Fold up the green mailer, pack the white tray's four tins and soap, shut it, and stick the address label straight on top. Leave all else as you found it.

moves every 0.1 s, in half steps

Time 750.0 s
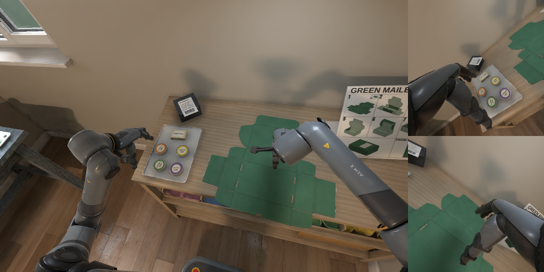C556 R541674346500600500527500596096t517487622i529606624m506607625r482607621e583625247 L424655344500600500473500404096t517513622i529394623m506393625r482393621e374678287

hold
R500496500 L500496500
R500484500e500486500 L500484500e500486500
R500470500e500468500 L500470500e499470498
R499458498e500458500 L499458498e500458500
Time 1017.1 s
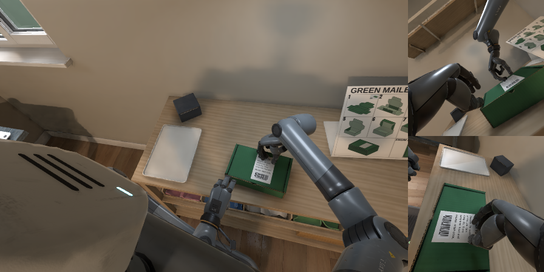C556 R537699352503594467430526567024t517526624i525568624m506564622r487540567e570636267 L498690321528566570475575439021t517472624i525435625m506434624r487460566e403654315

Rm500509504
Rm500510505
Rm500511505 L502502504
hold
Rm500512505
Rm500513505
Rm500514505
R504494495m500515505
R507454496
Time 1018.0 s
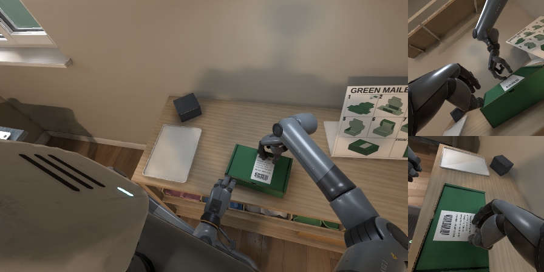C556 R538697351503594466431526567029t517526624i525568625m506573627r487540567e571636267 L498690322528566570475575439021t517472624i525435625m506434624r487460566e403654315

R514426492m500512504
R530418479m500496499
R548428467m500490497
R562442459e541468462
R569458456m500495498
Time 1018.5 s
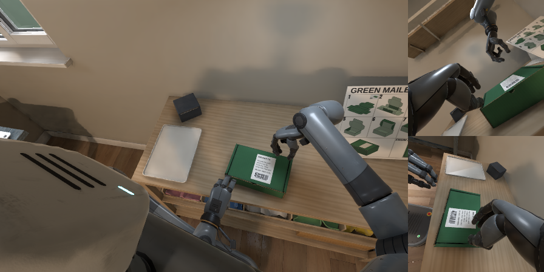C556 R550678344503594466431527567027t516525624i525568625m506570625r487540567e580629260 L498690322528566570475575439021t517472624i525435625m506434624r487460566e403654315

R574468453
R578478451
R578484451
R559490461
R528496480
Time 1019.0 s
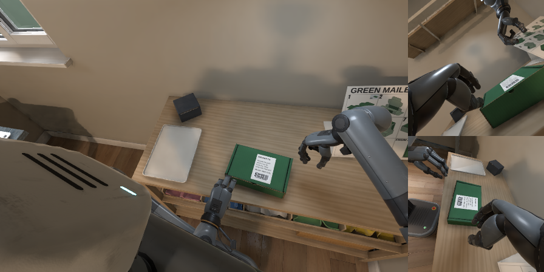C556 R568673332503594466431526567027t516525624i525568625m506568625r487540567e588623247 L498690322528566570475575439021t517472624i525435625m506434624r487460566e403654315

hold
hold
hold
hold
hold
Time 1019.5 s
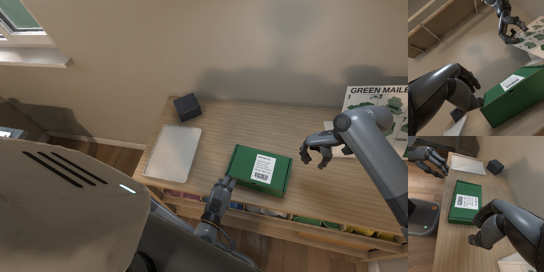C556 R568673332503594465431527567027t516525624i525568625m506568625r487540567e588623246 L498690322528566570475575439021t517472624i525435625m506434624r487460566e403654315

hold
hold
hold
hold
hold
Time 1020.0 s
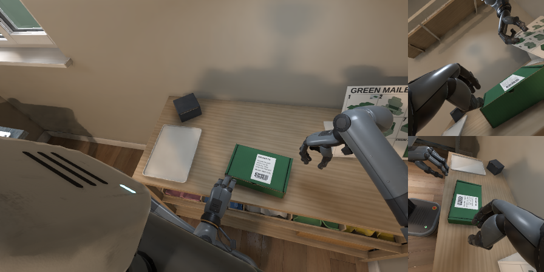C556 R568673332503594465431527567027t516525624i525568625m506568625r487540567e588623246 L498690322528566570475575439021t517472624i525435625m506434624r487460566e403654315

hold
hold
hold
hold
hold
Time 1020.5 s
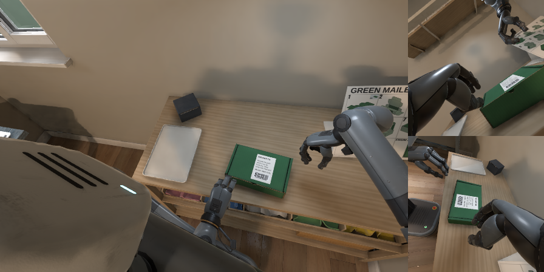C556 R568673332503594465431527567027t516525624i525568625m506568625r487540567e588623246 L498690322528566570475575439021t517472624i525435625m506434624r487460566e403654315

done
